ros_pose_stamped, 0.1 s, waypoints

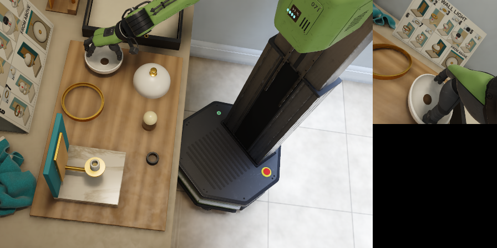R 422 -411 59, 1 0 -100, 73 -69 1, 87, tips 14 -3 124, 23 100 126, 6 99 126, -10 40 66. Base. Camera 850 295 1357, -35 -24 -90, -79 59 15
pose: {position: {x: 0.4223, y: -0.4105, z: 0.0589}, orientation: {x: 0.918, y: 0.396, z: 0.001, w: 0.003}}
gripper: {position: 0.0872}
thumb: {thumb_x: 0.0143, thumb_y: -0.0026, thumb_z: 0.1243}
index: {index_x: 0.0231, index_y: 0.0999, index_z: 0.1261}
middle: {middle_x: 0.0064, middle_y: 0.0992, middle_z: 0.1257}
ring: {ring_x: -0.0101, ring_y: 0.0401, ring_z: 0.0657}
base: {forward: 0.0000, left: 0.0000, turn_left: 0.000}

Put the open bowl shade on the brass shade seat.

pose: {position: {x: 0.4244, y: -0.4070, z: 0.0781}, orientation: {x: 0.921, y: 0.390, z: -0.001, w: -0.001}}
gripper: {position: 0.0960}
thumb: {thumb_x: 0.0166, thumb_y: -0.0235, thumb_z: 0.1173}
index: {index_x: 0.0241, index_y: 0.1090, index_z: 0.1231}
middle: {middle_x: 0.0054, middle_y: 0.1237, middle_z: 0.1202}
ring: {ring_x: -0.0101, ring_y: 0.0403, ring_z: 0.0649}
base: {forward: 0.0002, left: 0.0000, turn_left: 0.000}
